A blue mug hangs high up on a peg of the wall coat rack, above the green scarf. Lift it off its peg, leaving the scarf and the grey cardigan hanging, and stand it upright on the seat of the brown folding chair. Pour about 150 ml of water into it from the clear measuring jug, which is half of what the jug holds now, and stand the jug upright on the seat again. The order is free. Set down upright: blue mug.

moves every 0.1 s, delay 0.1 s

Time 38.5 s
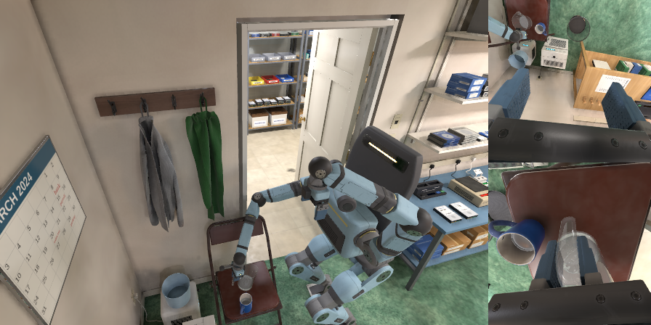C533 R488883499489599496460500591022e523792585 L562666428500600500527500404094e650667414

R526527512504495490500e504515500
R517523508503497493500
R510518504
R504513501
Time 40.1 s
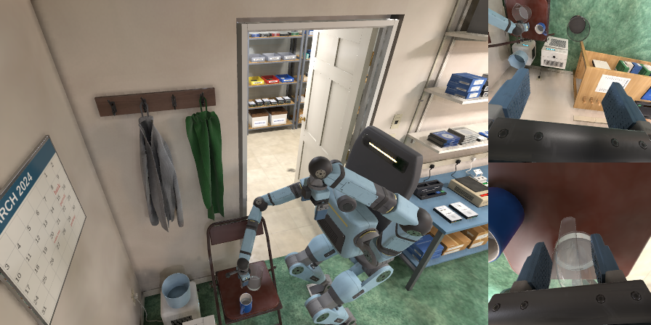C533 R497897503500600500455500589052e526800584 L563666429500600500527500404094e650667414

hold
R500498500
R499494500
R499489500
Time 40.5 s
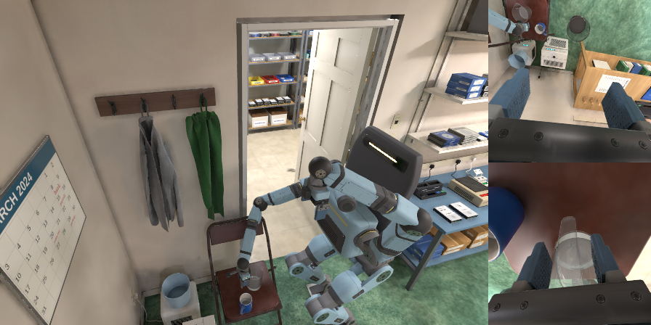C533 R497896503500600500455500589052e526800584 L563666429500600500527500404094e650667414

R500483500
R501475500
R500468500e493480509
R500463500e492476509
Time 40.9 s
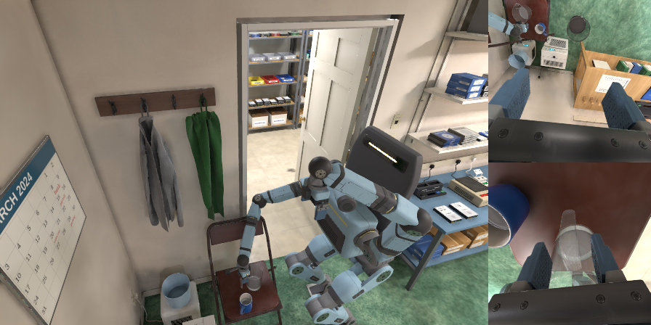C533 R496885503499600500455500589052e523793588 L562666429500600500527500404094e650667414

R500460500e493476510
R500460500e494477509
R500463500e495479508
R500470500e497485507
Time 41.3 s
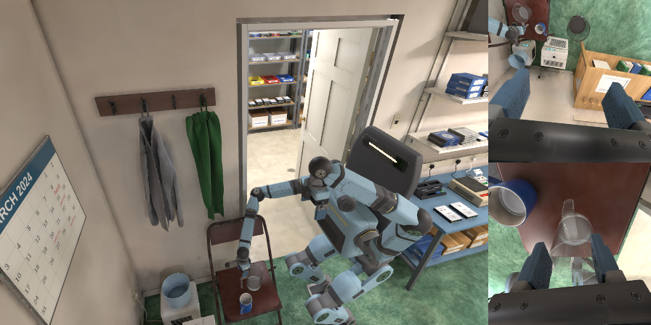C533 R497869503499600500455500589052e521785591 L563666429500600500527500404094e650667414

R499480500e498489504
R500490500
hold
R500499500
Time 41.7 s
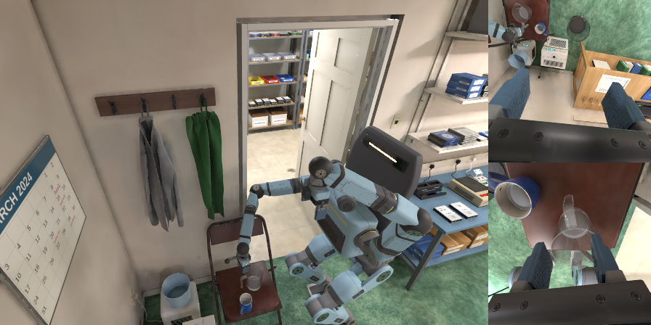C533 R496862503500600500455500589052e520780593 L563666429500600500527500404094e650667414

hold
hold
hold
hold
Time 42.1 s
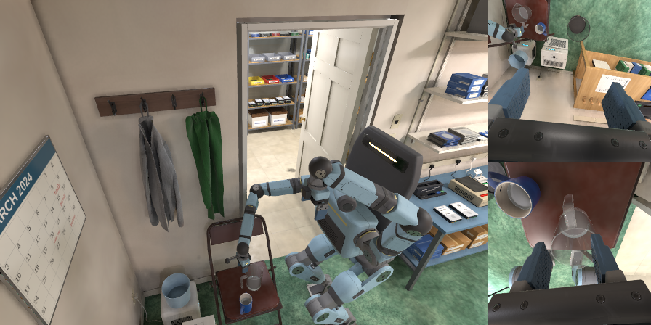C533 R496861503500600500455500589052e520780593 L563666429500600500527500404094e650667414

hold
hold
hold
hold
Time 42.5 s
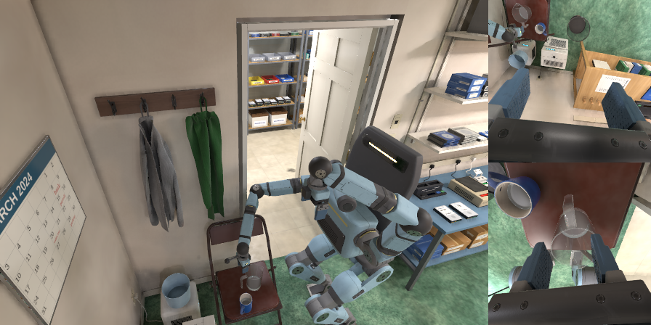C533 R496862503500600500455500589052e520780593 L563666429500600500527500404094e650667414

hold
hold
hold
hold
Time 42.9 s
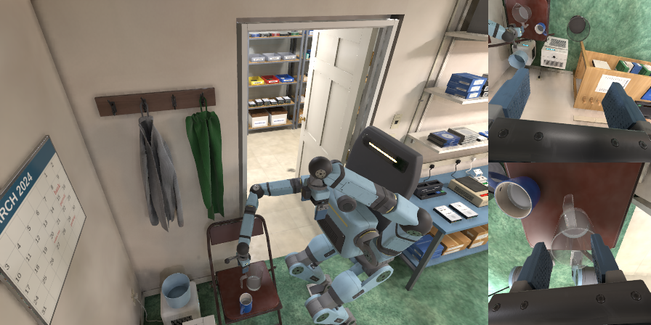C533 R496862503500600500455500589052e520780593 L563666429500600500527500404094e650667414

hold
hold
hold
hold
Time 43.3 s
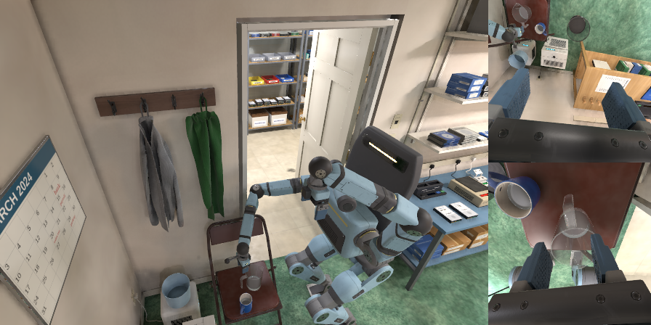C533 R496862503500600500455500589052e520780593 L563666429500600500527500404094e650667414

done
